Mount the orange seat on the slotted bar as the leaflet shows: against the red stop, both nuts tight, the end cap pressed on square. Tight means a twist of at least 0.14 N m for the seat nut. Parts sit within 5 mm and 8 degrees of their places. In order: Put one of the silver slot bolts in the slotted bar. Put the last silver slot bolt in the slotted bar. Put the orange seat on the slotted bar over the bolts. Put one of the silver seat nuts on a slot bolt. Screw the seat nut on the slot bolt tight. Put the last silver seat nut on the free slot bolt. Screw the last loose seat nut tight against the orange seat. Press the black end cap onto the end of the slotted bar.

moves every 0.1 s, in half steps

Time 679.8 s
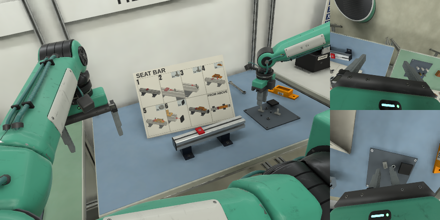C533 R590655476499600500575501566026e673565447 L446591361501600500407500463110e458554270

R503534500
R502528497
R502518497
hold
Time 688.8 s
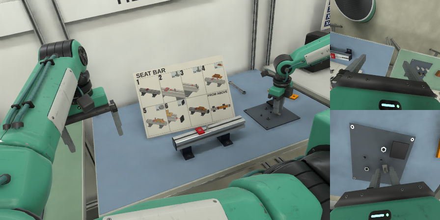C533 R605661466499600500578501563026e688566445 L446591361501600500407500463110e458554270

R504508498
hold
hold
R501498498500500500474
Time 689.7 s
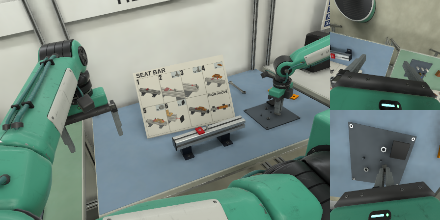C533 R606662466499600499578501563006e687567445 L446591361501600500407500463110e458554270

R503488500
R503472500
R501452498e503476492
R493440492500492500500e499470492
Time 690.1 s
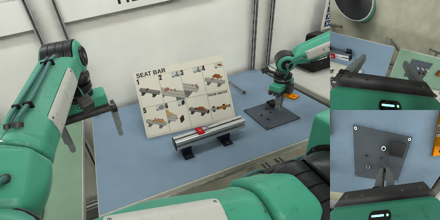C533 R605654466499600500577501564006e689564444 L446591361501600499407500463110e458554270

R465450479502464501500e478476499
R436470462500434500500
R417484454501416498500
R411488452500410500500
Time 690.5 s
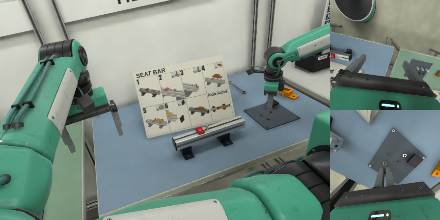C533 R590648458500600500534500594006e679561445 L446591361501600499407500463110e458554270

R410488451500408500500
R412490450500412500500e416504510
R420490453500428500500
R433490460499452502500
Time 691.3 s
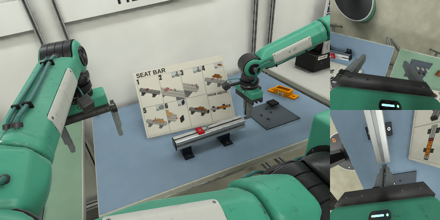C533 R566646445500600499469501595006e655562447 L446591361501600500407500463110e458554270

hold
R501498498
R497498498502500501500
R492498497
R491498496
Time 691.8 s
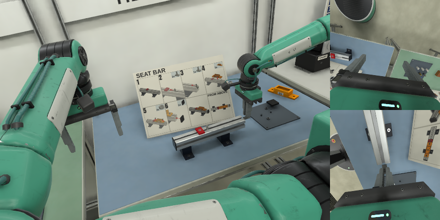C533 R565645445499600500469500595006e654562447 L446591361501600500407500463110e458554270

R492498494
R494498495
R492498497
R495498496
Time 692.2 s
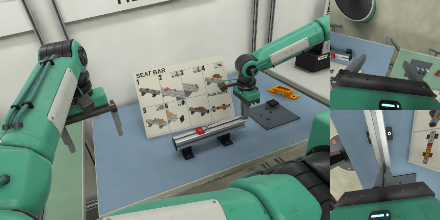C533 R562645444499600500469500595006e652562447 L446591361501600500407500463110e458554270

hold
hold
R491498496
R476498492
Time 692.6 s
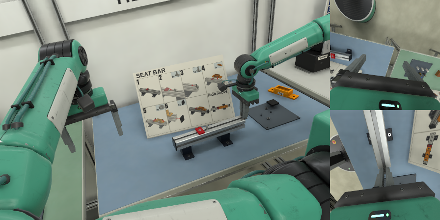C533 R561645443499600500469500595006e650562447 L446591361501600500407500463110e458554270

R457498483
R447498481e442502492
R461498486
R483498493
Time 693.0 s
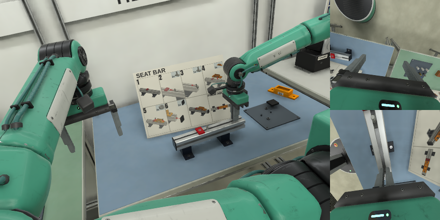C533 R552645440500600500469500595006e640563446 L446591361501600500407500463110e458554270

R498498496
hold
hold
hold
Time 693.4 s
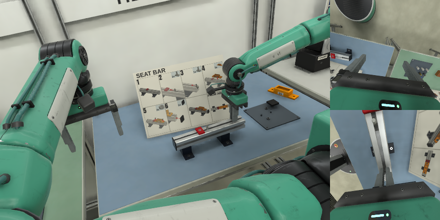C533 R551645440499600500469500595006e640563446 L446591361501600500407500463110e458553270

R501498498500500500515
R501498498500500500514
R503498500
hold
R503496500
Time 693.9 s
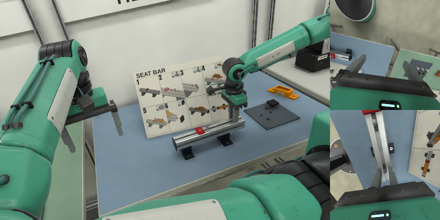C533 R550645440499600500469500595020e640563445 L446591361501600500407500463110e458554270

R503482500
R506466502500502500500
R526464519500510500500
R550470540500520500500
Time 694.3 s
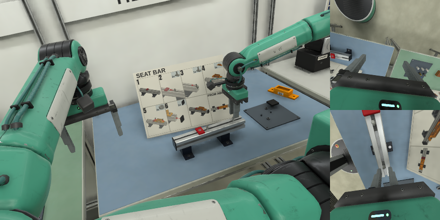C533 R552640442500600500472500596020e643560445 L446591361501600500407501463110e458554270

R575484560500530500500
R590496574500538500500e578496506
R593506576499542502500e578498503
R593512579500542500536
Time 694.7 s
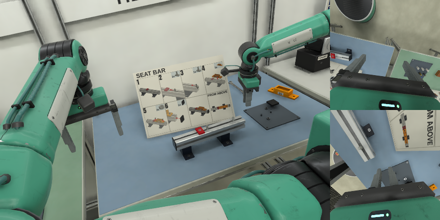C533 R570639457499600500499500600020e660559446 L446591361501600500407500463110e458554270

R592516578500540500500
R593518576500540500500
R593516576500540500500
R593516579501540498500
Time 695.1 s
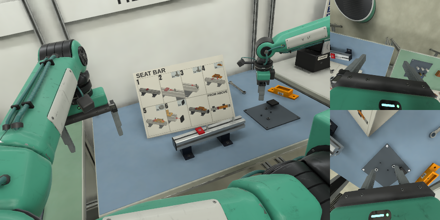C533 R590643475499600499530501595056e676563446 L446591361501600500407501463110e458554270

R592518578501540498500e546514495
R592518578500540500500e542514494
R593516576500542500500e539516494
R593518576500540500500e532520497
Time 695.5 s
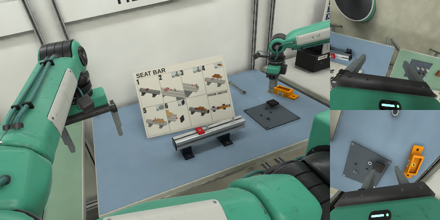C533 R608646491499600499555501583056e687566445 L446591361501600500407501463110e458554270

R590516574502538501500
R582514568503536500500
R562510551501528498500
R537506530500516500500
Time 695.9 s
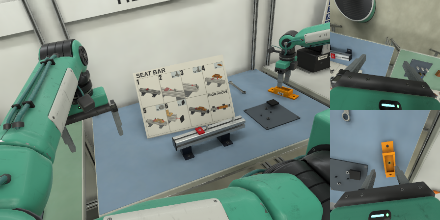C533 R627651507499600500578501563056e692570444 L446591361501600500407500463110e458554270

R519502514500508500500
hold
hold
hold
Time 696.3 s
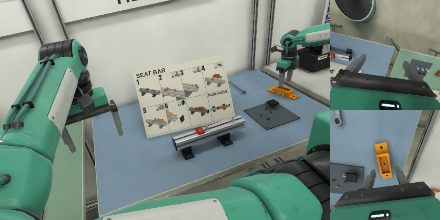C533 R630651509499600499580501560056e692571444 L446591361501600500407500463110e458554270

R500508500
R497520500
R497532500
R498536499
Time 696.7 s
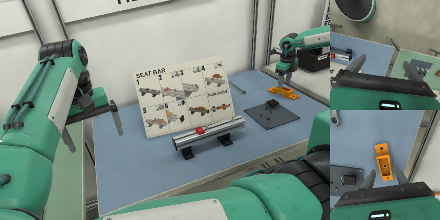C533 R629654510499600499580501560056e691573445 L446591361501600500407500463110e458554270

R501538498
R501534498
R501526498502498501500
R501516498
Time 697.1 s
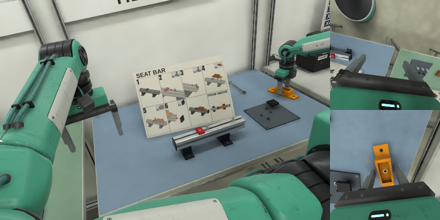C533 R629663510499600500580501561056e690577446 L446591361501600500407500463110e458554270

R501506498
hold
hold
R503498500500500500460
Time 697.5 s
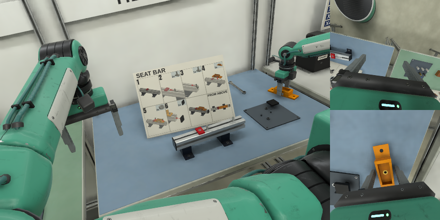C533 R629664510499600500579501561056e690577446 L446591361501600500407500463110e458554270

R503498500500500500460
R501498498500500500460
R501498498500500500490
R501498498500500500490
R501498498500500500490
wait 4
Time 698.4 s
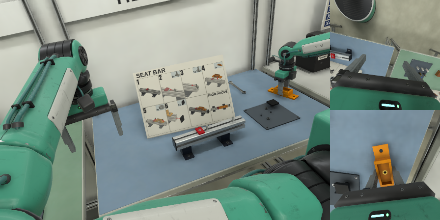C533 R629664510499600500579501561039e690577446 L446591361501600500407500463110e458554270

R502474497e496484499
R502446497500498500500
R501412498500488500500
R500394497500478500500
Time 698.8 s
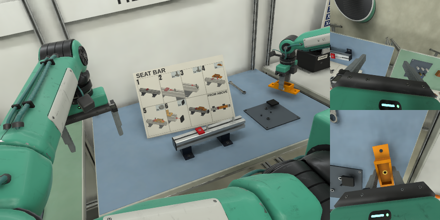C533 R629654510499600500577501564039e691572445 L446591361501600499407500463110e458554270

R488394489500474500500
R477414478500472500500
R450440460500470500500e481470499
R427468444500470500500e468474503
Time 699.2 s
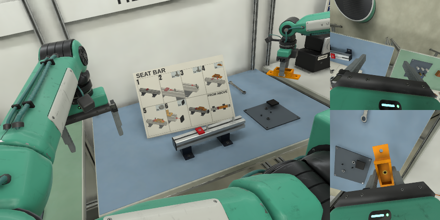C533 R622635505499600500561501579039e691564443 L446591361501600500407500463110e458554270

R413486433500470500500
R408496429500470500500
R405498427500468500500
R406498425500470500500
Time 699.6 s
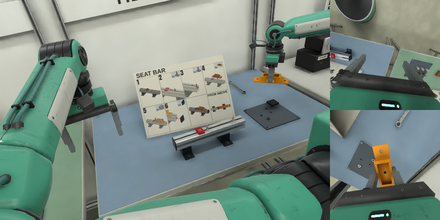C533 R602633490499600500541500591039e682561444 L446591361501600499407500463110e458554270

R406496425499470502500e437486508
R406498425499470502500
R405496427500470500500
R406498428500470500500
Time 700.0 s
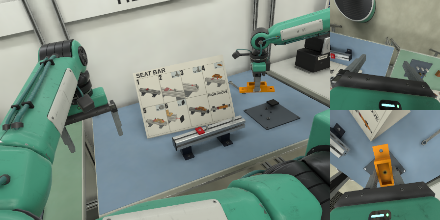C533 R581633474500600500519500598039e668558446 L446591361501600500407500463110e458554270

R406498425500470500500
R406498425500470503500e417498498
R406496425500470503500e413496493
R408496427500470500500
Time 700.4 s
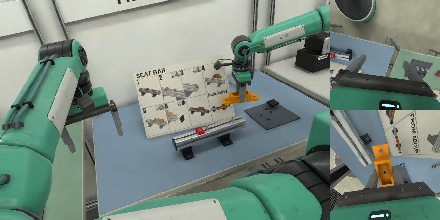C533 R559633457499600500495500600039e650557445 L446591361501600499407500463110e458554270

R408498427500470500500
R409498428499470502500
R426504432499474502500
R447512441502480501500
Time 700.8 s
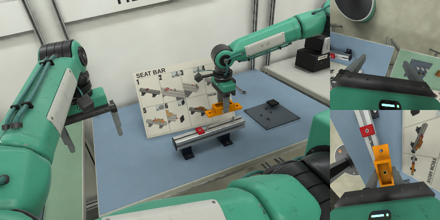C533 R541633443500600500475500597039e631559442 L446591361501600500407500463110e458554270

R477516458502490501500
R499518474
R507510488
R505502496
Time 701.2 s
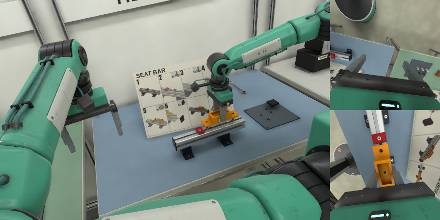C533 R536637435499600500469500595039e627560441 L446591361501600500407500463110e458553270

hold
hold
hold
R506502499
